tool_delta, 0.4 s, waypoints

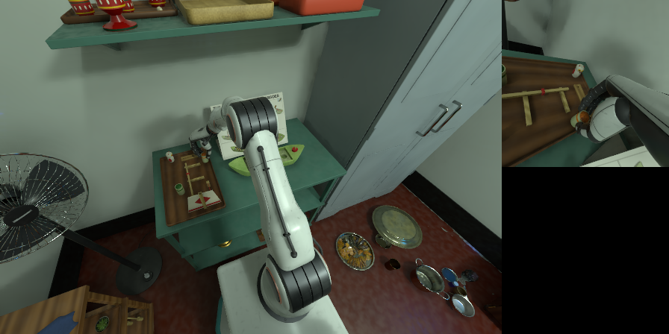R -258 724 709, 0 100 0, -90 0 44, 26, tips 21 42 177, 34 88 178, 9 91 178, -14 57 87, -29 56 78. Base. Camera 788, 0 76 65, 100 0 0

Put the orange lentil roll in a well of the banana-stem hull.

R503491446500500500485t501509498i499496499m500495498r500501494l500502495 B500500500
